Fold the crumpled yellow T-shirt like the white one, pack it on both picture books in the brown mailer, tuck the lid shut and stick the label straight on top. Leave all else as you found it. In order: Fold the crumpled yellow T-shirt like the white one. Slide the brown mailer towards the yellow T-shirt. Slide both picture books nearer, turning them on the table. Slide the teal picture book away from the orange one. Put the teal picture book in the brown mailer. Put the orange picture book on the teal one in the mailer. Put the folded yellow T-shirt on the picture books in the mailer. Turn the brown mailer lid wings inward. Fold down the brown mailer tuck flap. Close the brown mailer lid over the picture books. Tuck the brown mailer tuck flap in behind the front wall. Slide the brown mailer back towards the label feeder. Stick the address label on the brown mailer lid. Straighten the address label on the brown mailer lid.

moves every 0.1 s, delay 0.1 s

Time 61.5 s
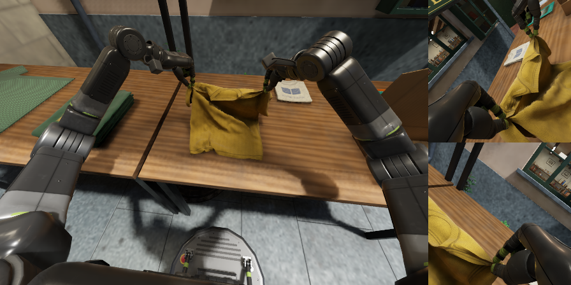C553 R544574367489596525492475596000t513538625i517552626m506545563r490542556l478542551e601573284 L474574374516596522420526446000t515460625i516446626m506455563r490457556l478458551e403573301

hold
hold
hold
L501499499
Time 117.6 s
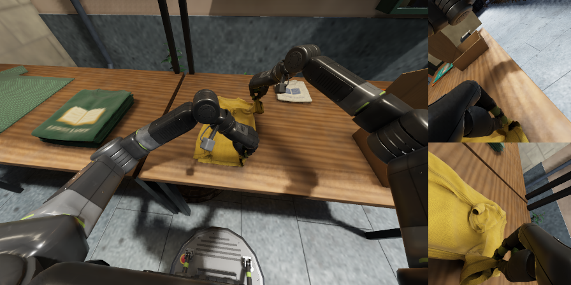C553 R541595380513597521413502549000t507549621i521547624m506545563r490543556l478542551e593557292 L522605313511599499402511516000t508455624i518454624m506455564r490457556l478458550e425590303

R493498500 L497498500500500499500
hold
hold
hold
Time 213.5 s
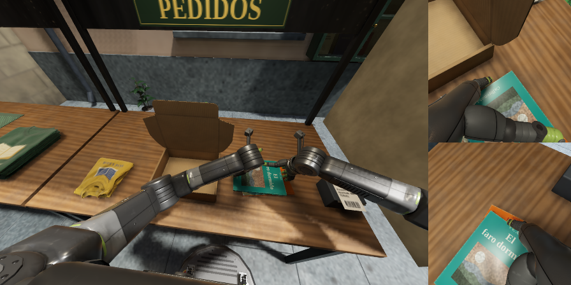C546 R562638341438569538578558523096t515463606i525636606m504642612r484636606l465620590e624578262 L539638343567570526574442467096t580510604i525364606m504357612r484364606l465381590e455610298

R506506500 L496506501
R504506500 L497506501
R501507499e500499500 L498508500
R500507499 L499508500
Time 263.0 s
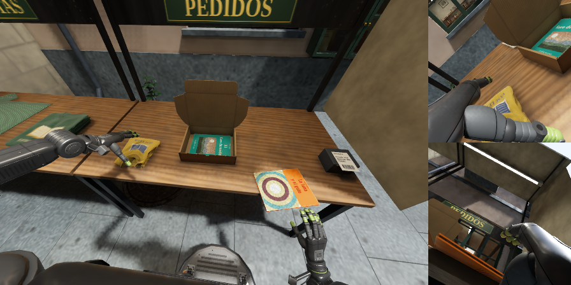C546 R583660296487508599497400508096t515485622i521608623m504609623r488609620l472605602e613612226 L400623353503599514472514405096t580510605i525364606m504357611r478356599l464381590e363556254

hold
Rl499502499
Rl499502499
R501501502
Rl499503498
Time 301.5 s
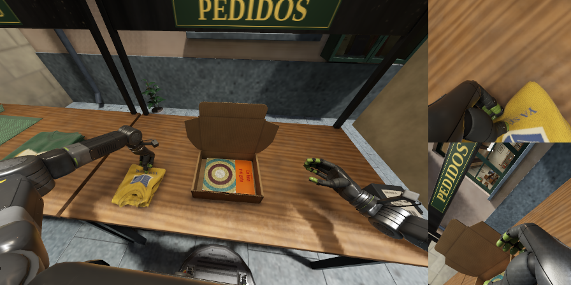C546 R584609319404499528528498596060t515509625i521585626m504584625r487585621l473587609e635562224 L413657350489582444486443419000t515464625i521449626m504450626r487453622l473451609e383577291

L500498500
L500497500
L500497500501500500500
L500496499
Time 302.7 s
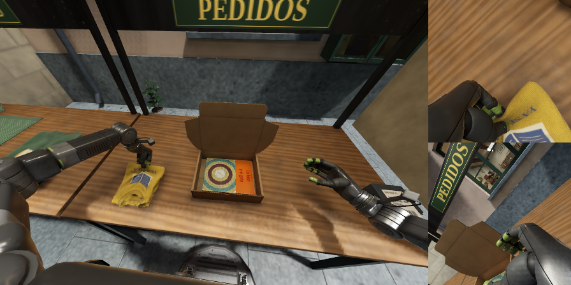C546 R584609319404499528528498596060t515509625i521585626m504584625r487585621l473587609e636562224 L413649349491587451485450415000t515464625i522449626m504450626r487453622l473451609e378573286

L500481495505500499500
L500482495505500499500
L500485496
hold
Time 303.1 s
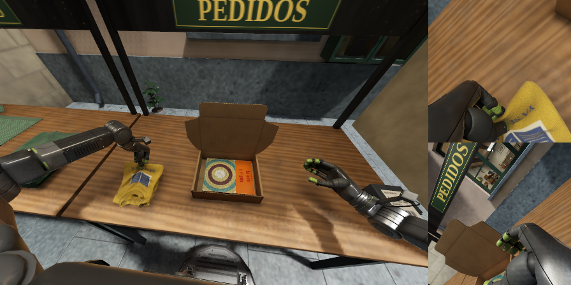C546 R584609319404499528528498596060t515509625i521585626m504584625r487585621l473587609e636563225 L413643348491590457484456412000t515464625i522449626m504450626r487453622l473451609e375570282

hold
L500499500500500500500
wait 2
L499496499501500500500
L499491497502500500500
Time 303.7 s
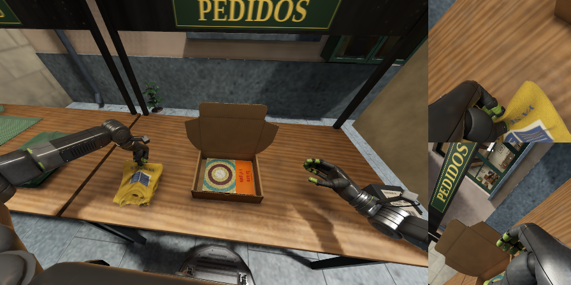C546 R584609319404499528528498596060t515509625i521585626m504584625r487585621l473587609e636563225 L413642347492590457485456411000t515464625i522449626m504450626r487453622l473451609e374569281

L499484495504500499500
L499479492504500499500
L499476490505500499500
L498475489505500499500
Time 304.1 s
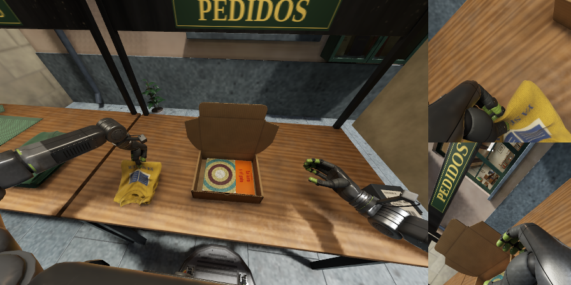C546 R584609319404499528528498596060t515509625i521585626m504584625r487585621l473587609e636563225 L413637346492592461484460410000t515464625i522449626m504450626r487453622l473451609e371567277

L498474490505500499500
L498474490504501499500
L499475489504502499500
L500474488505503499500
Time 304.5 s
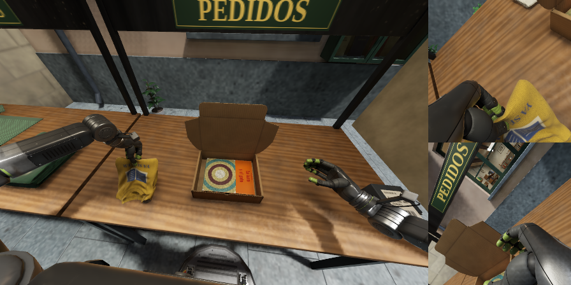C546 R584609319404499528528498596060t515509625i521585626m504584625r487585621l473587609e636563225 L412628342493594467484466407000t515464625i522449626m504449626r487453622l473451609e368563271

L501473487506503498500
L501473487506504498500
L501475489505504499500
L502478492505504499500
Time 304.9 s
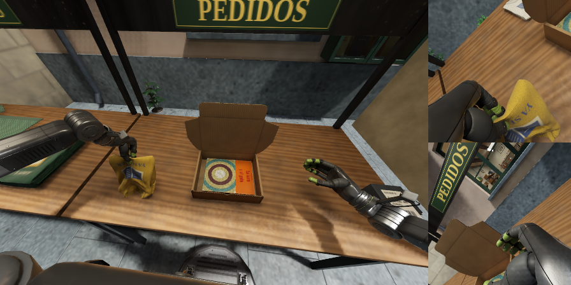C546 R584609319404499528528498596060t515509625i521585626m504584625r487585621l473587609e636563225 L412618338494596474479474406000t515464625i522449626m504449626r487453622l473451609e365559263

L503482496504506499500
L503485499503509499500
L504487500501511499500
L506488501501513499500
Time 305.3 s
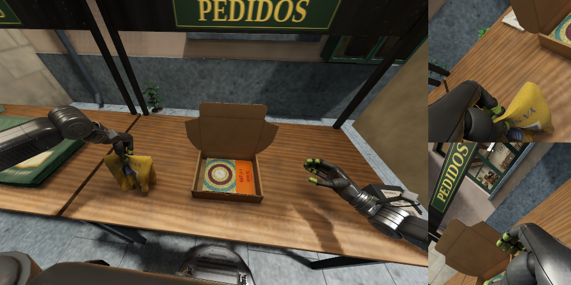C546 R584609319404499528528498596060t515509625i521585626m504584625r487585621l473587609e636563225 L413611336493598481472479406000t515464625i522449626m504449626r487453622l473451609e364556259

L508489502500514499500
L509491502500515499500
L509491503500515500500
L510492503501514500500
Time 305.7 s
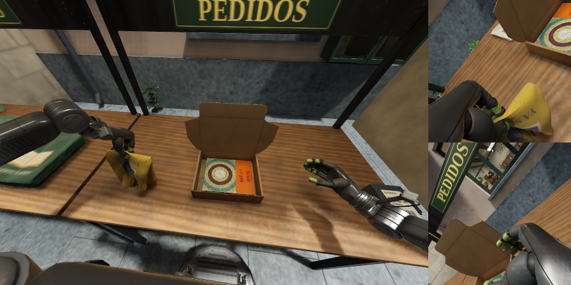C546 R584609319404499528528498596060t515509625i521585626m504584625r487585621l473587609e636563225 L416607336491598483455480413000t515464625i522449626m504449626r487453622l473451609e364556260

L511492504501514499500
L511493503501514499500
L512494503501515499500
L512495503501515500500
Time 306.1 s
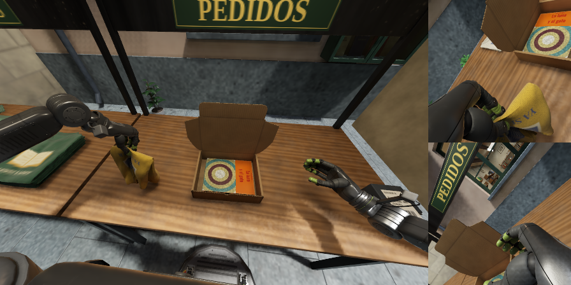C546 R584609319404499528528498596060t515509625i521585626m504584625r487585621l473587609e636563225 L420605338488598486440482422000t516464625i522449626m504450626r487453622l473451609e365557264

L512495504500515500500
L512496504500514500500
L511497504500514500500
L511499503500514499500
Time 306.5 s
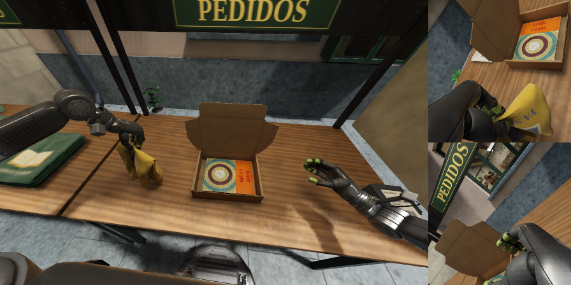C546 R584609319404499528528498596060t515509625i521585626m504584625r487585621l473587609e636563225 L424603339486598489426482436000t516464625i522449626m504450626r487453622l473451609e366559268

L511499503500514500500
L511500503500515500500e506500514
L511499505500515500500
L512499505500515500500
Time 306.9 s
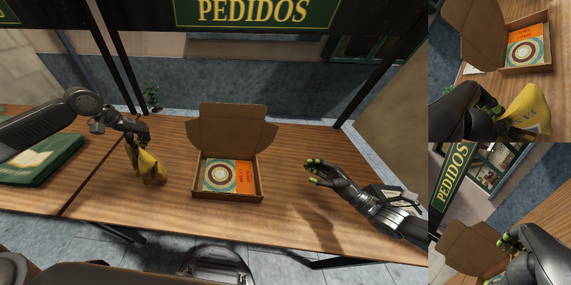C546 R584609319404499528528498596060t515509625i521585626m504584625r487585621l473587609e636563225 L428603340484598492415482450000t516464625i522449626m504450626r487453622l473451609e368560273

L512499505500514500500
L512499504500514500500
L512499505500514500500
L512499505500514500500
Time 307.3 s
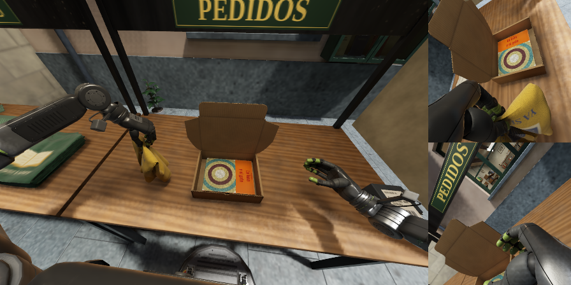C546 R584609319404499528528498596060t515509625i521585626m504584625r487585621l473587609e636562225 L433602342483598495407482467000t516464625i522449626m504450625r487453622l473451609e371560279

L513500506500515500500
L514500505500515500500
L514500506500514500500
L513499506500514500500
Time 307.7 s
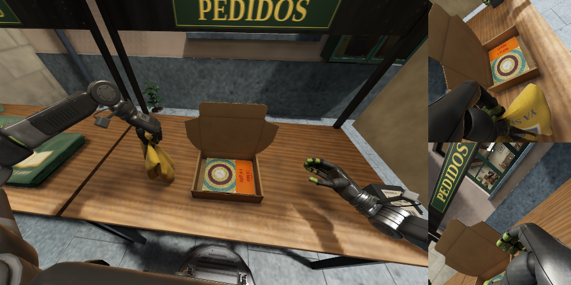C546 R584609319404499528528498596060t515509625i521585626m504584625r487585621l473587609e636562225 L438603344482598498403482486000t516464625i522449626m504450625r487453622l473451609e375561285

L512499505500513500500
L510499504500511500500
L508500503500508500500
L505499502500506500500
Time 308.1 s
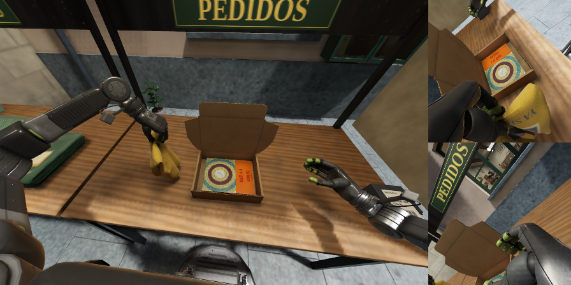C546 R584609319404499528528498596060t515509625i521585626m504584625r487585621l473587609e635562224 L442603346482598501402482503000t516464625i522449626m504450625r487453622l473451609e380563291

hold
L500499500
hold
hold
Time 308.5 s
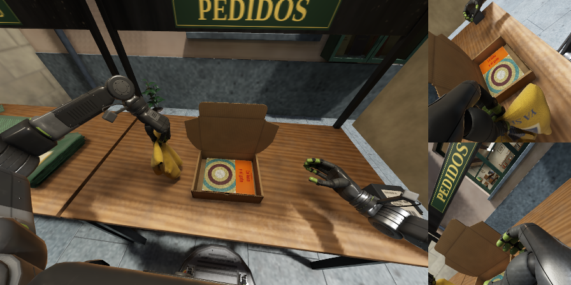C546 R584609319404499528528498596060t515509625i521585626m504584625r487585621l473587609e635562224 L444602347482598502402482508000t516464625i522449626m504450625r487453622l473451609e381563293

hold
hold
hold
hold
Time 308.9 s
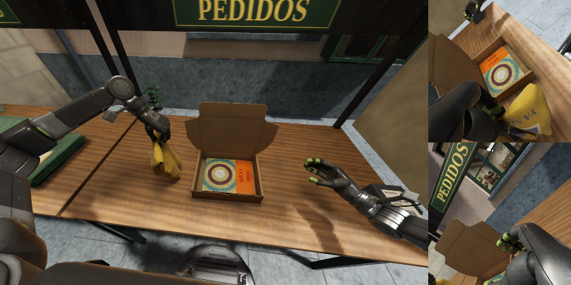C546 R584609319404499528528498596060t515509625i521585626m504584625r487585621l473587609e635562225 L444603347482598502402482508000t516464625i522449626m504450625r487453622l473451609e381563293

hold
hold
hold
hold
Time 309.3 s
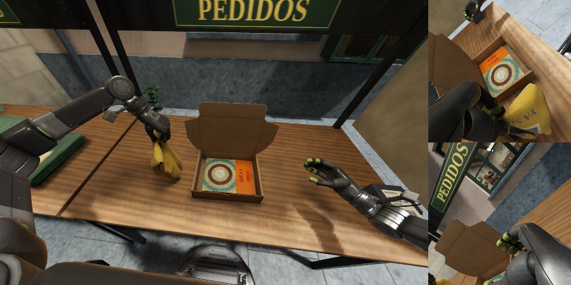C546 R584609319404499528528498596060t515509625i521585626m504584625r487585621l473587609e635562225 L444603347482598502402482508000t516464625i522449626m504450625r487453622l473451609e381563293

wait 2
L503499499
L508500498
L516500498e506498507
L521501497500501501500
L524501497
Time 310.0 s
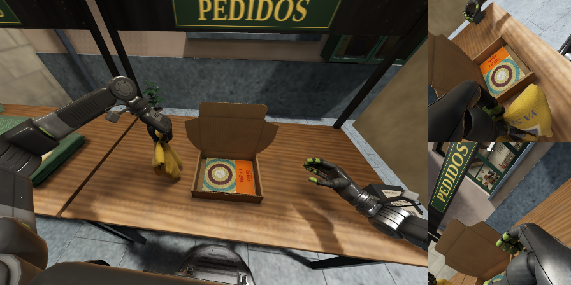C546 R584609319404499528528498596060t515509625i521585626m504584625r487585621l473587609e636562225 L447603347482598502402482508000t516464625i522449626m504450625r487453622l473451609e382563294

L524503497
L524504498501500501500
L523504498
L522504497
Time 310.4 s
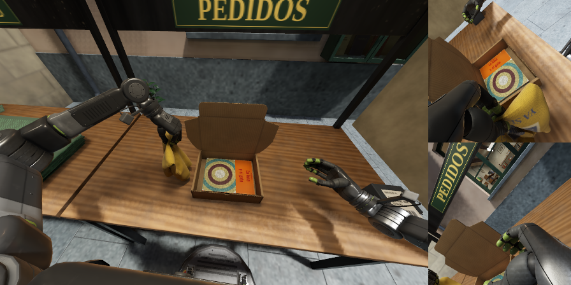C546 R584609319404499528528498596060t515509625i521585626m504584625r487585621l473587609e635562224 L456604346481598503402481508000t516464625i522449626m504450625r487453622l473451609e386563298

L522504496500500501500
L521505496
L521504497500500502500
L521505498501500503500
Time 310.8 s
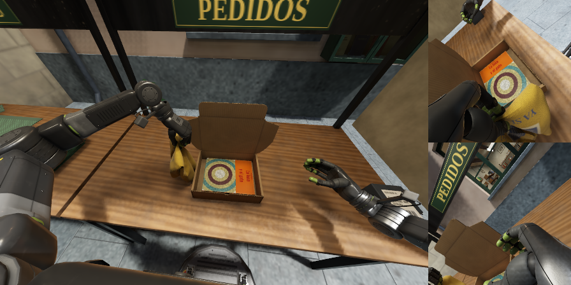C546 R584609319404499528528498596060t515509625i521585626m504584625r487585621l473587609e635562224 L464606345479598503403479508000t516464625i522449626m504450625r487453622l473451609e391564302

L522506498501500504500e517497513
L522508498501500505500
L521510498500500505500
L520511498500500505500
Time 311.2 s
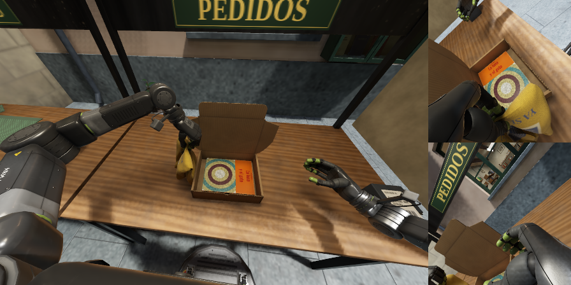C546 R584609319404499528528498596060t515509625i521585626m504584625r487585621l473587609e635562224 L472609344474597503404474508000t516464625i522449626m504450625r487453622l473451609e397564307

L519512498501500505500
L519512498501500505500
L519512498501500504500
L520511498500500504500
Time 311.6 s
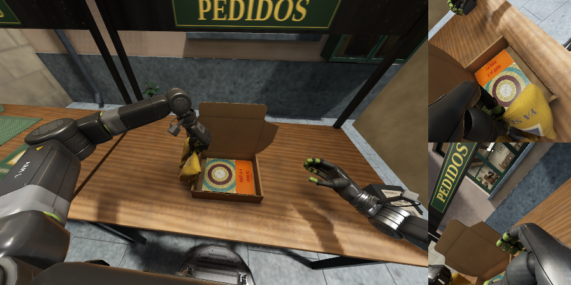C546 R583609319404499528528498596060t515509625i521585626m504584625r487585621l473587609e635562224 L480613344468595504406467508000t516464625i522449626m504450625r487453622l473451609e405565311

L520512498501500505500
L520512498501500505500
L519512498501500504500
L519512499500501504500
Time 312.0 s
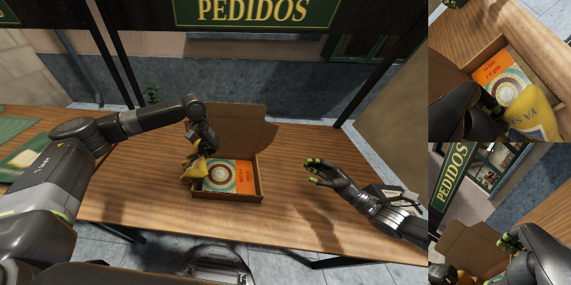C546 R583609319404499528528498596060t515509625i521585626m504584625r487585621l473587609e635562224 L488618344462592504408462507000t516464625i522449626m504450625r487453622l473451609e414567315

L520513499500500504500
L520513498501500504500
L520513498501500503500
L520512498501500503500
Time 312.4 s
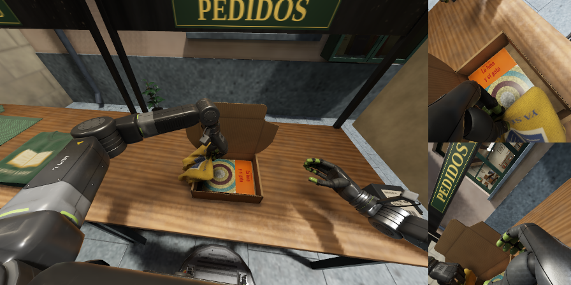C546 R583609319404499528528498596060t515509625i521585626m504584625r487585621l473587609e635562224 L495623343457590504410456508000t516464625i522449626m504450625r487453622l473451609e423568318

L519512498501500504500e525501505
L517511497501500504500e524500504
L514509498501500503500
L511507498500500502500
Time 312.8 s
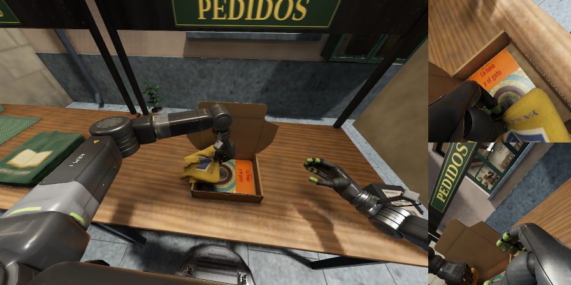C546 R583609319404499528528499596060t515509625i521585626m504584625r487585621l473587609e635562224 L502628343452588505413452507000t516464625i522449626m504450625r487453622l473451609e432569319

L507506498
L503503499
hold
hold
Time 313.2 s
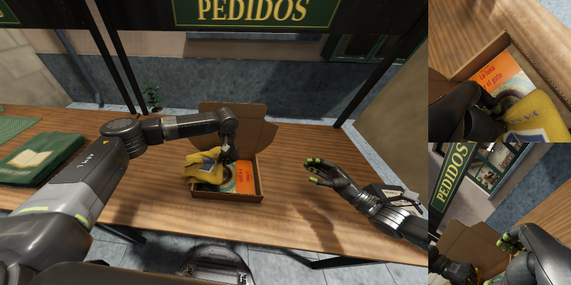C546 R583609319404499528528498596060t515509625i521585626m504584625r487585621l473587609e635562224 L506630342450587505414450507000t516464625i522449626m504450625r487453622l473451609e436570320

hold
hold
hold
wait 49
L503500499
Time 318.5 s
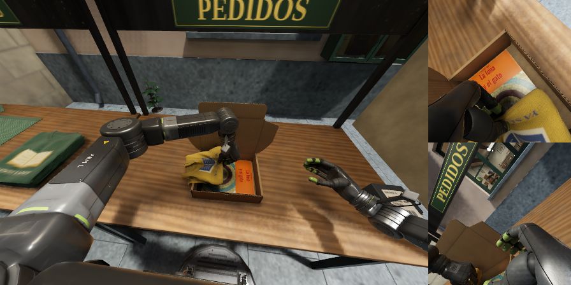C546 R583609319404499528528498596060t515509625i521585626m504584625r487585621l473587609e635562224 L506630342450587505414450507000t516464625i522449626m504450625r487453622l473451609e436570320

L506501499
L511503499
L514505499
L516507499
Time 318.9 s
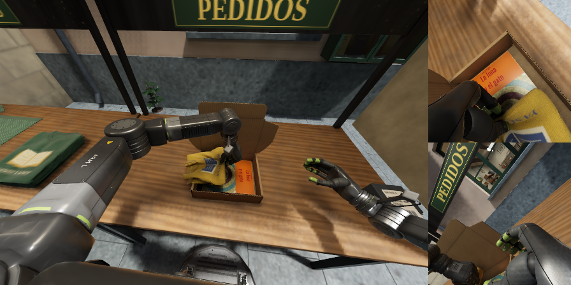C546 R583609319404499528528498596060t515509625i521585626m504584625r487585621l473587609e635562224 L509631343450587505414450507000t516464625i522449626m504450625r487453622l473451609e438571320

L515508499
L514508499
L514509499
L514509499
